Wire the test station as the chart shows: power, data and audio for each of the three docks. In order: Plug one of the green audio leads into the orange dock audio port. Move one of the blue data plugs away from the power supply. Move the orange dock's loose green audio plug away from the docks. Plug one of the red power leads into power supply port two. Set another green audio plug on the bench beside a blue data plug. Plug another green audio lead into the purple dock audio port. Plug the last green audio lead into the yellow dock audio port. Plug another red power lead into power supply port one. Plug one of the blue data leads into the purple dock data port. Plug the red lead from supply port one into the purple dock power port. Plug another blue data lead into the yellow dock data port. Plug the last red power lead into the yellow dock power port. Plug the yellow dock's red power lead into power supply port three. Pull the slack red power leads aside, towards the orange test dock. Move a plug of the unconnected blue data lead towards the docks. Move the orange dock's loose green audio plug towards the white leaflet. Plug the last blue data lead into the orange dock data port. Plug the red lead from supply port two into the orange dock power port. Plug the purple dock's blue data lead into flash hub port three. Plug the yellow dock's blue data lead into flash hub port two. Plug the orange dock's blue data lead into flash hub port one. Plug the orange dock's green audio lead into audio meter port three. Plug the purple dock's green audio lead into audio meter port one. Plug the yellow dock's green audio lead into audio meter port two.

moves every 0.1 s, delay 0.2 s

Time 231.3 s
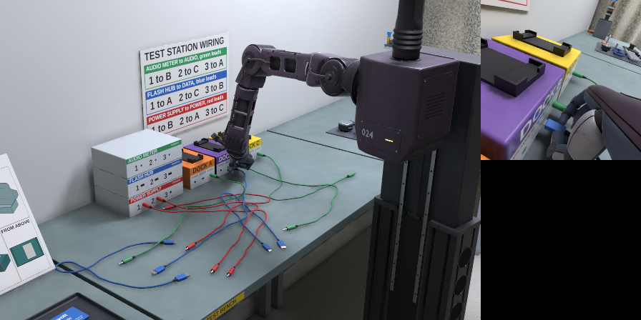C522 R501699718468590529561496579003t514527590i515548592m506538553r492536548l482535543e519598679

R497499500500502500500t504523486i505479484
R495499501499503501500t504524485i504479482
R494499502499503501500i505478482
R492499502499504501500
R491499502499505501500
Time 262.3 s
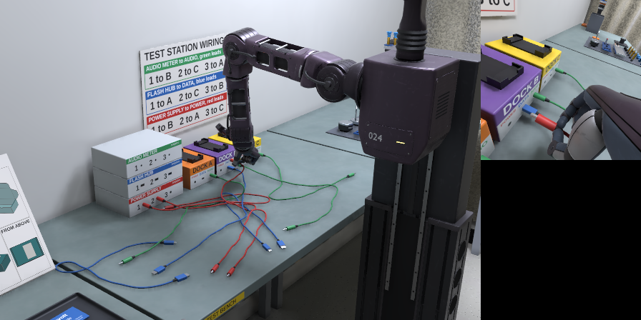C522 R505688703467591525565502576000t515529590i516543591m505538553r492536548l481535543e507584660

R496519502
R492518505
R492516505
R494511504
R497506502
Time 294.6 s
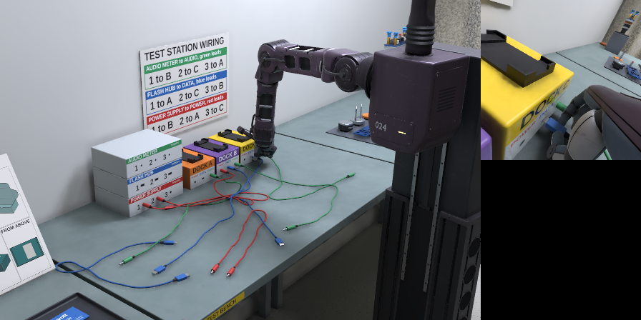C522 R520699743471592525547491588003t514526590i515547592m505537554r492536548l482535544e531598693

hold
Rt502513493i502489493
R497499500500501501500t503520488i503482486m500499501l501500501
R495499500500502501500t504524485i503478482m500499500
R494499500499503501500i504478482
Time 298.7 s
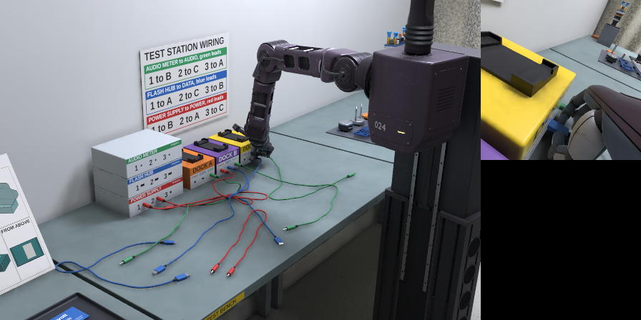C522 R518699743472593526556494582004t513526591i516548593m505537553r491536547l482535542e531598693

hold
Rt500501500i499504499m500499503r500499502l500499502
Ri500504499r500499503
Rr500499502
Ri500503500m500500501r500500501l501500501
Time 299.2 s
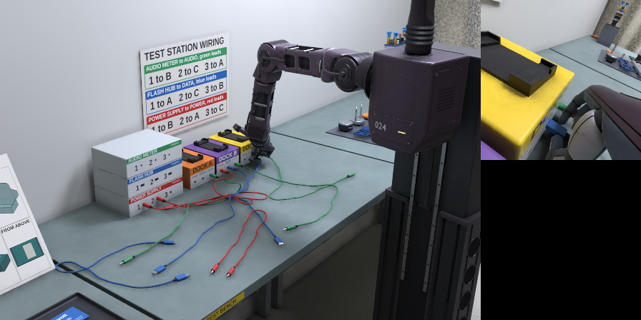C522 R519699743472593526556494582010t513522591i515552592m505537553r491536547l482535543e531598693

Ri499503501
hold
Ri499503501
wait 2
R502496499
R503492498i499503501
R507484494
R511476490t501501500i500499500m500500502r500500501l500500501
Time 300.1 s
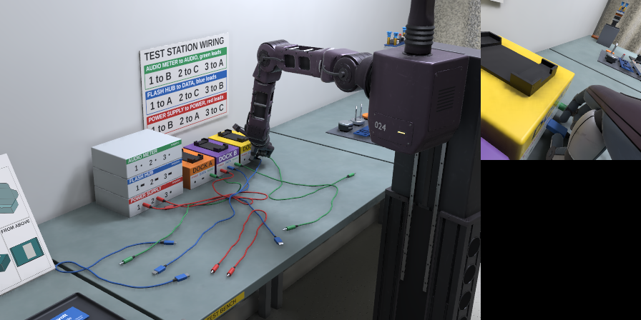C522 R519698743472593526556494582009t513524591i514555592m505537556r491535549l482534545e531597693

R514472487i500497499m500500504r500499504l500500502
R515471486m500500505l500500503
R513477489m500500504r500500503e505477500
R509485492r500500502e505486501
R504493496500500500500l500500501
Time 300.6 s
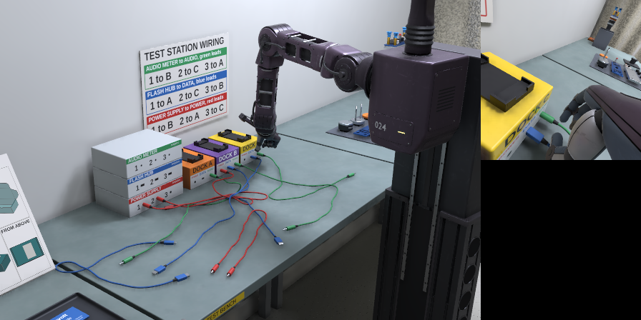C522 R524687739472592526556494582008t514525591i514555592m505536559r491535552l482534547e532584693

Rm500500501l500500501
Rr500499501
hold
hold
B501501503
B503504512
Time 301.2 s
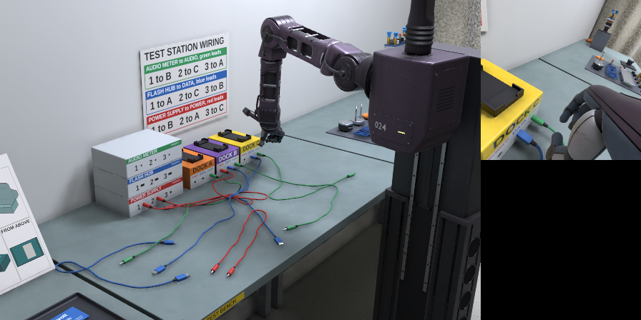C522 R526683737472592526556494582008t514525591i515554592m505536562r491534555l481534549e533580693

B505507524
B508511537
B511515548
R500499497 B513519558
B514521566
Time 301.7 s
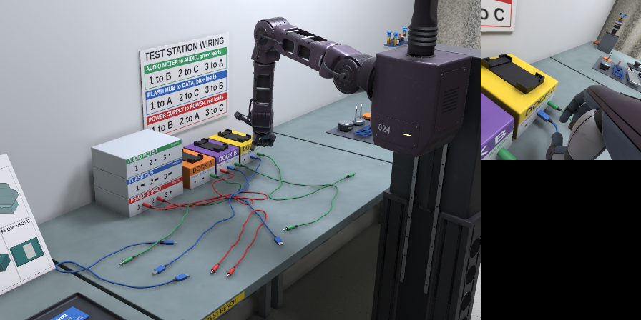C522 R516683725470592523549494587008t514525591i515554592m505536562r491534555l481534549e528580683

B515523572
B515524574
B516524575
B516524574
B515523572
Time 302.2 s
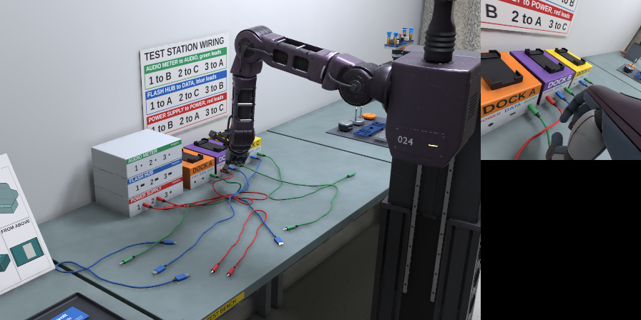C522 R493683680465592515525494597008t514525591i515554592m505536562r491534555l481534549e515580645

B514521566
B512518558
B510515547
B508511537
B505507524
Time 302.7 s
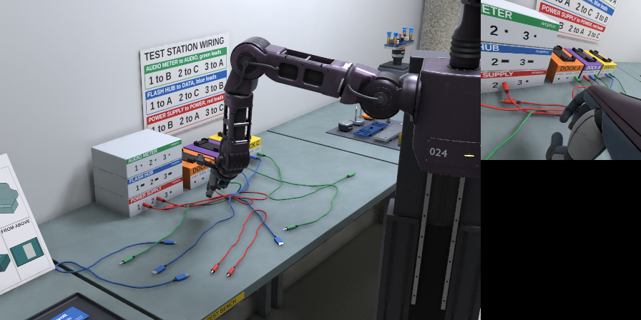C522 R482683633462592506500494600008t514525591i515554592m505536562r491534555l481534549e512580604

B503503511
hold
hold
hold
hold
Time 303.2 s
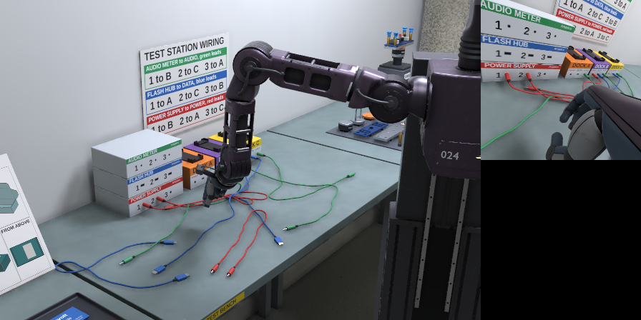C522 R481683622462592503494494600008t514525591i515554592m505536562r491534555l481534549e513580591

hold
hold
hold
R502500497500498500500
R504500493500496500500
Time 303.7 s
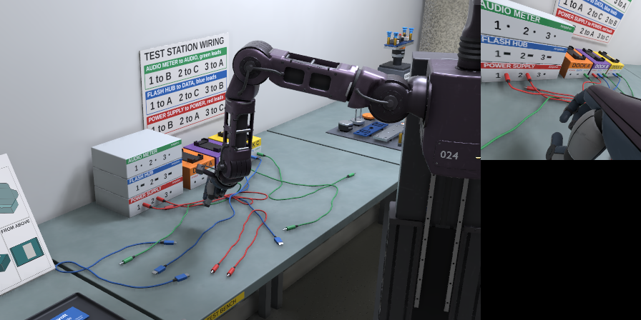C522 R481683622462592503494494600008t514525591i515554592m505536562r491534555l481534549e513580591

R506499488499493501500
R508499483499490501500
R511500479499486501500
R513501475499483501500
R514501473499482501500
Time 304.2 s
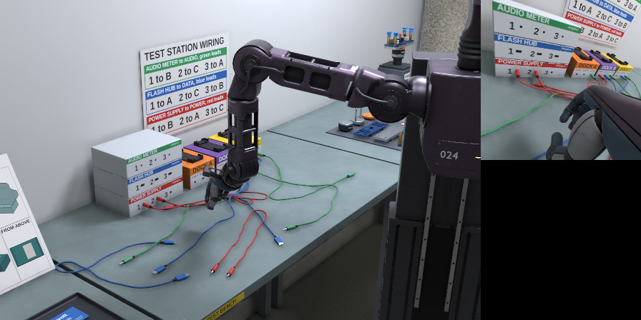C522 R483683617461592498483495598008t514525591i515554592m505536562r491534555l481534549e513579591

R514501471498481501500
R513501471498481501500
R513501472498481501500
R514501472498481501500
R514501471498481501500
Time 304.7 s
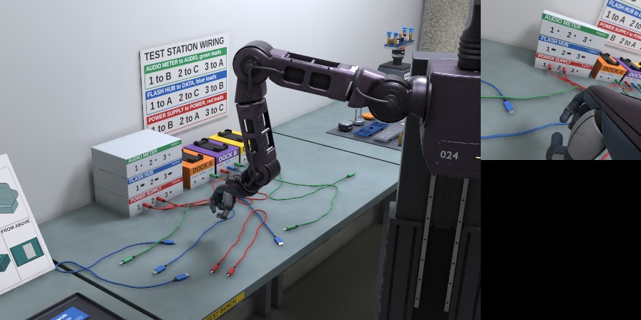C522 R490684602463591483452496588008t514525591i515554592m505536562r491534555l481534549e513580591

R513501471498481501500
R513501471498481501500
R513501471498481500500
R513502472498482500500
R512503473498482500500
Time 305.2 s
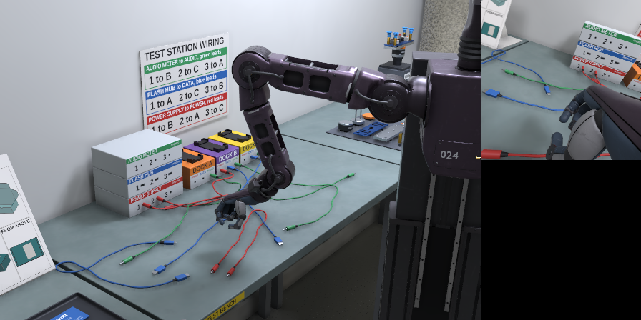C522 R496684587470590469425498567008t514525591i515554592m505536562r491534555l481534549e513583591

R511505474498483500500
R510510479499486500500
R508515484499489500500
R505517490499493500500
R503517494
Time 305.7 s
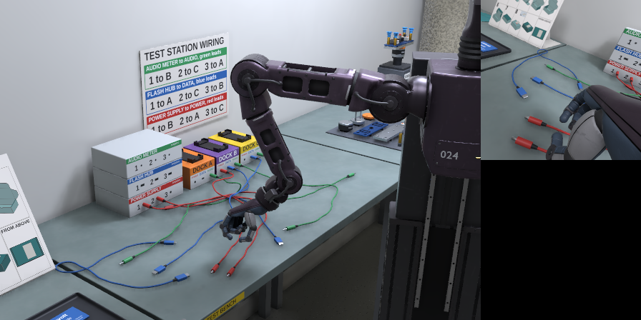C522 R502688575481589460410500543008t514525591i515554592m505536562r491534555l481534549e512587590

R502514497500499500500
R501510498
hold
hold
hold
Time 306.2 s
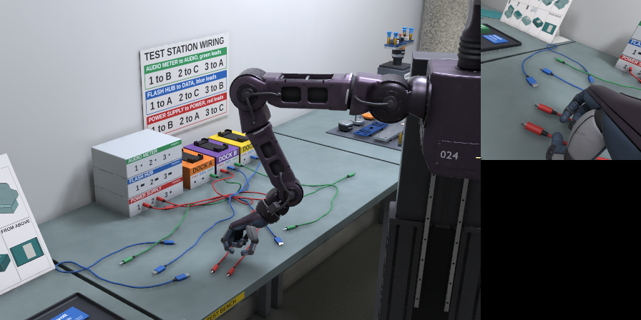C522 R503695573483589458408500538008t514525591i515554592m505536562r491534555l481534549e511596590

R499502497500499500500
R497506495
R495511492500498500500
R494513491500498500500
R495514493500498500500
R498512496
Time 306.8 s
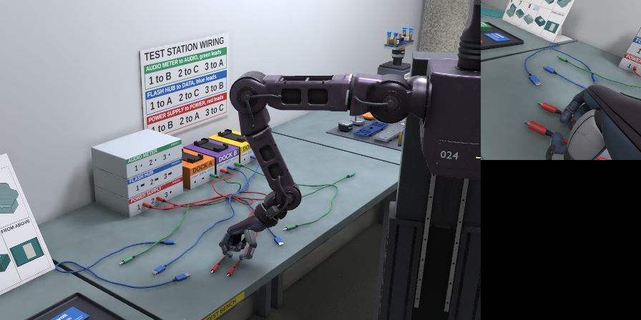C522 R502697571483589458407500537008t514525591i515554592m505536562r491534555l481534549e511598590

R500509498
R501506499
hold
R501501500
hold
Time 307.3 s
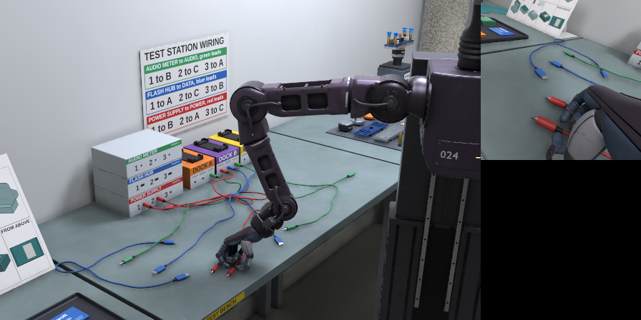C522 R500703569484589457406500535008t514525590i515554592m505536562r491534555l481534549e512603589

hold
Rt500504500i501495500l501499501
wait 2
R500500499i500495500
Ri500495500
Rt499497500i500495500
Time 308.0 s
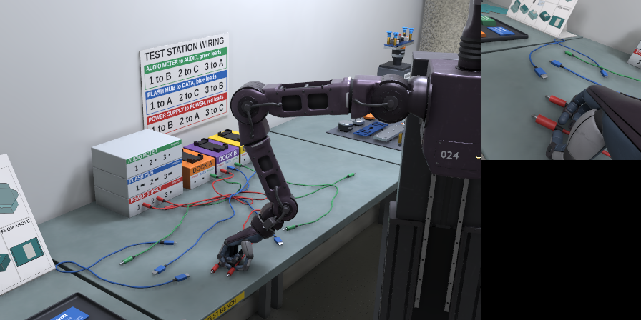C522 R500703569484589457406500535004t515527590i515550591m505536562r491534555l482533550e512603589

Ri501495500
Rt500501499i500499499
Rt501506499i501497498m500500498r500500498l500500499
Rt501507498m500500497l500500498
R501500500t500504499r500500497
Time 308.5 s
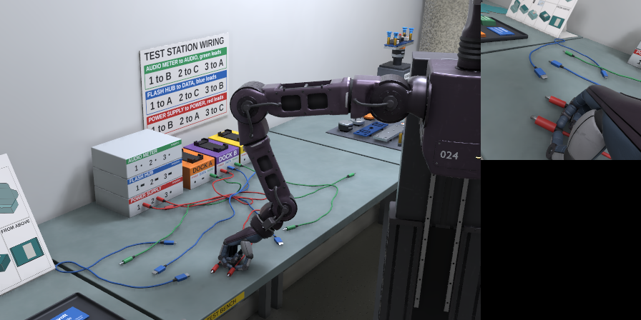C522 R500703569484589457406500535001t515526590i516544592m505536562r491534555l482533550e512603589

Ri500498499m500500497l501500498
Rr500500498l500500498
Rr500501498l500501498
hold
R501501499
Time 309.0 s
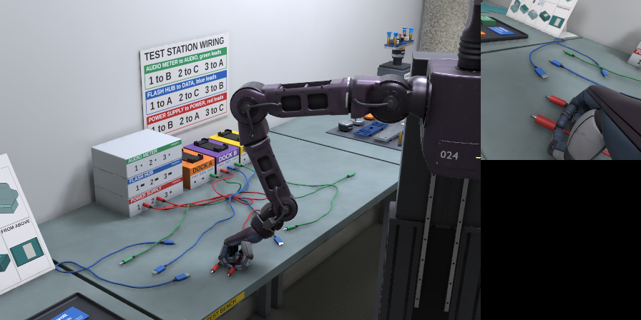C522 R500703569484589457406500535000t515529590i516544591m505536558r492533552l482533547e512603589

hold
R501500499
hold
Rt500503499i500497499m500501499
hold
Rr500501499
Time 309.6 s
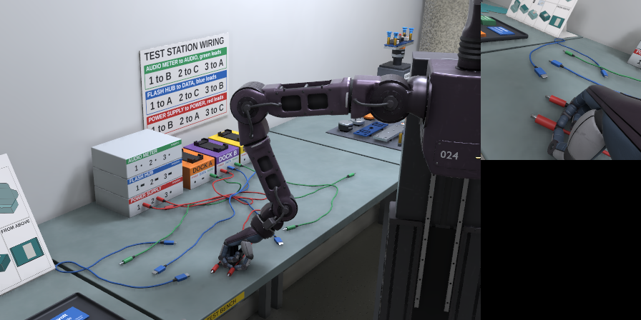C522 R500703569484589457406500535000t515530590i516544591m505536558r492534551l482534546e512603589

Rt500504499i501496498m500500499l500500499
Rt500506498i501495497m500500498r500501498
R501498500t501509496i502492495
R500495500t501510496i502491495m500500498r500501498l500501499
R500488499t501507497i502493497m500500498l500501498
R501481499t501504498i501496498
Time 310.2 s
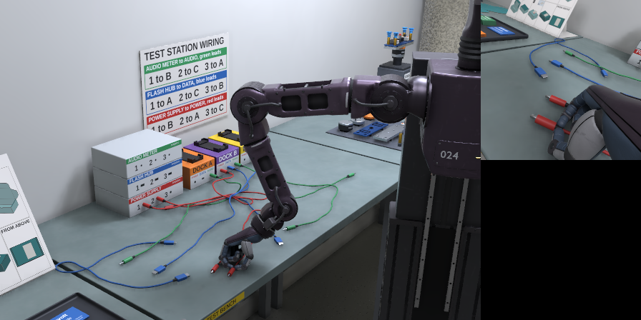C522 R500703569484589457406500535000t515530590i516544591m506537555r492535549l482534545e512603589

R501474499t500505498i500495498
R501471499
R501475499
R501482499
R501491499i501495497
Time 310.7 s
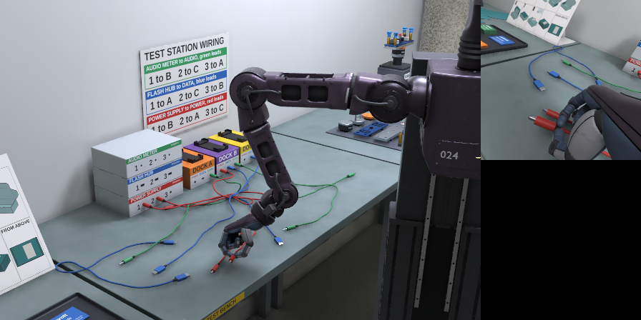C522 R500693569484589458407500535000t514530590i516544592m506537553r492536548l481535543e511593590

hold
hold
hold
hold
hold
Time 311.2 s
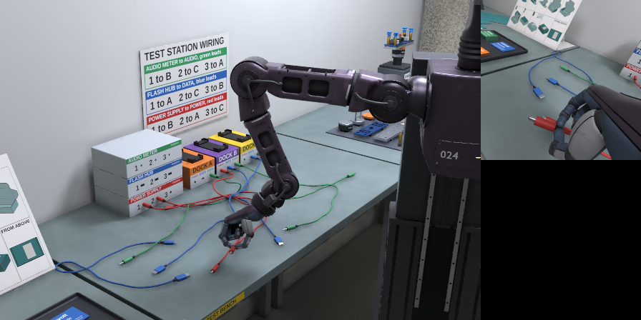C522 R500689569484589457406500535000t514530590i517544592m506537553r492536548l481535543e512588590

R500500499
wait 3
R501499502500502500500
R502499504500506500500
R503499508501511500500
R504498510501515500500
R505498513501517500500
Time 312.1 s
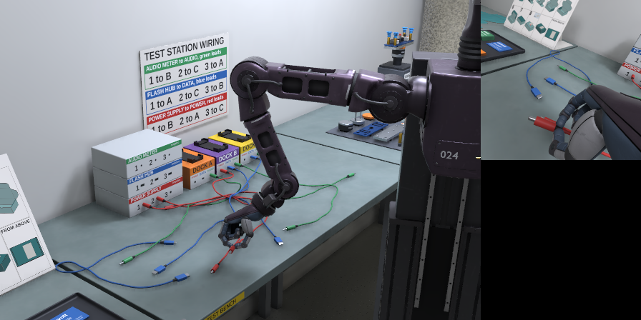C522 R500689570483589458408501539000t514530590i517544592m506537553r492536548l481535543e512589590

R505498514501518500500
R505498514500519499500
R505498514500519499500
R504498514501520499500
R504498514501519499500
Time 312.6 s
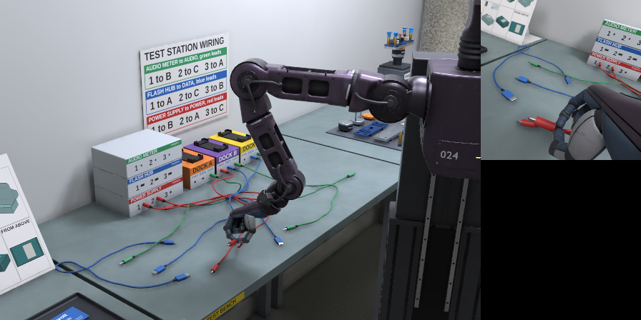C522 R502688577472590466423501564000t514530590i517544592m506537553r492536548l481535543e512589590

R504498514500519500500
R504498514500519500500
R504498514500519499500
R504498513500519499500
R504498513500520499500
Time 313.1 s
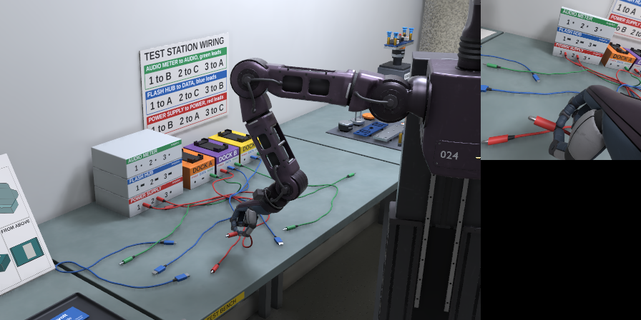C522 R503687585463590477449501586000t514530590i517544592m506537553r492536548l481535543e512589590

R504498514501519499500
R504498514501519499500
R504498514500519499500
R504498514500519499500
R504497514500519499500
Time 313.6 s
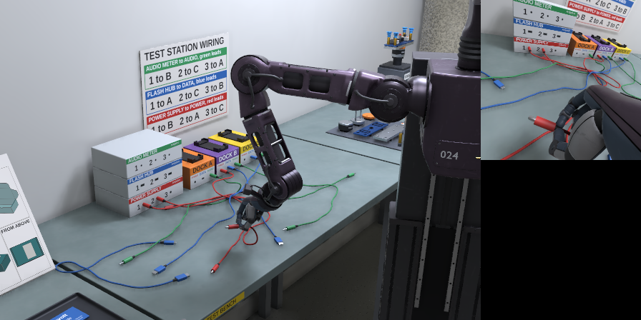C522 R505686593459591491481502598000t514530590i517544592m506537553r492536548l481535543e512586590

R504498514500519499500
R503498514499519499500e502494504
R503498514499519500500e502494504
R503497514500519500500e502495504
R504498514500519499500
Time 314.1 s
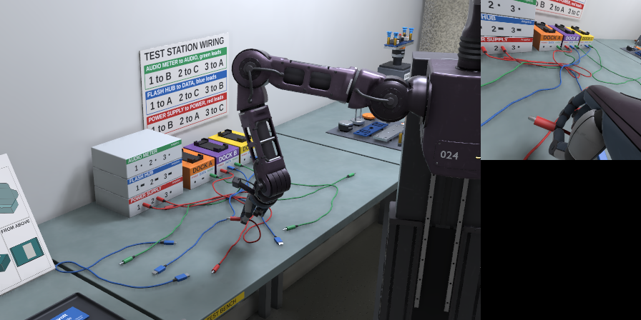C522 R506685601460591504515503599000t514530590i517544592m506537553r492536548l481535543e513583591

R503498514500520499500
R504498515500519499500
R504497515500519499500
R503497513499518499500
R502498511499516500500
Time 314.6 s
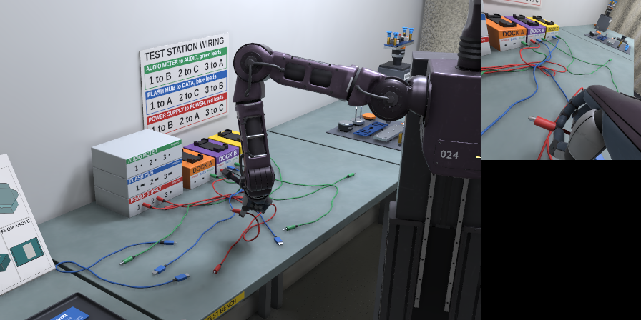C522 R508684609464592517548503588000t514530590i517544592m506537553r492536548l481535543e514580593

R502499509499513500500
R502499506500509500500
hold
hold
hold
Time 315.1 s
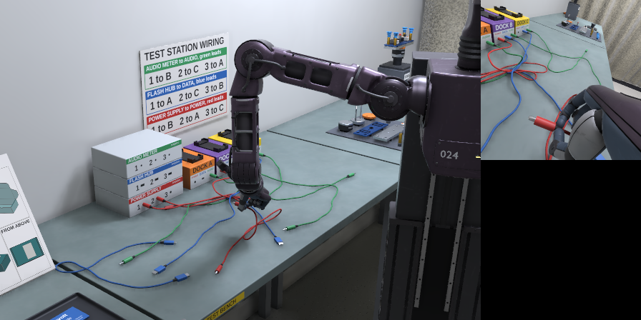C522 R509684615470592524569504572000t514530590i517544592m506537553r492536548l481535543e514578593

B499499498
B493496489
B483492475
B472487459
B463483446
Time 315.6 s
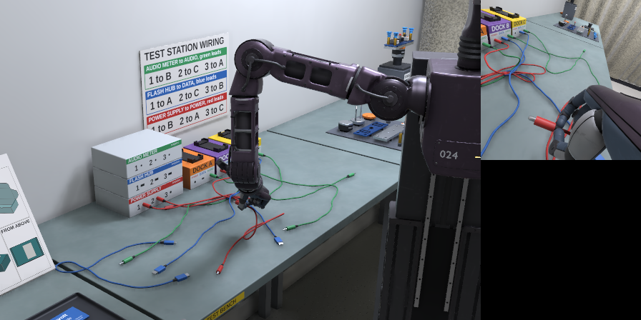C522 R509684617470592525570504571000t514530590i517544592m506537553r492536548l481535543e514579596

B457481437
B453479431
B453479430
B454480432
B459482440
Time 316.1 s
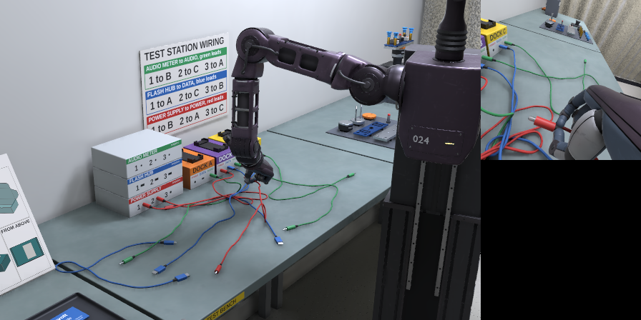C522 R516684664476592530583504555000t514530590i517544592m506537553r492536548l481535543e517579641

B466485450
B477489465
B487493480
hold
hold
